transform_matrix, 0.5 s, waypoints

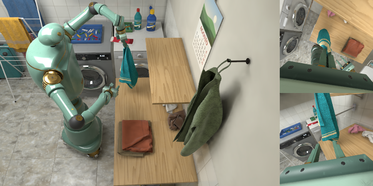R 412 -83 1162, 34 86 -39, 93 -37 -1, 41. L 496 119 1400, 18 -3 -98, 22 -97 7, 3. Base. Camera 500 -1131 2450, 6 60 -80, 100 -6 3
right matrix: 0.150 0.930 0.336 0.412 0.365 -0.368 0.855 -0.083 0.919 -0.005 -0.394 1.162; gripper: 0.041
left matrix: 0.959 0.222 0.176 0.496 0.231 -0.972 -0.033 0.119 0.163 0.073 -0.984 1.400; gripper: 0.003
base: 0.000 0.000 0.000

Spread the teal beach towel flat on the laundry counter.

right matrix: 0.177 0.905 0.387 0.403 0.368 -0.426 0.826 -0.104 0.913 -0.003 -0.409 1.156; gripper: 0.044
left matrix: 0.909 0.417 0.011 0.498 0.417 -0.909 -0.002 0.119 0.010 0.007 -1.000 1.398; gripper: 0.000
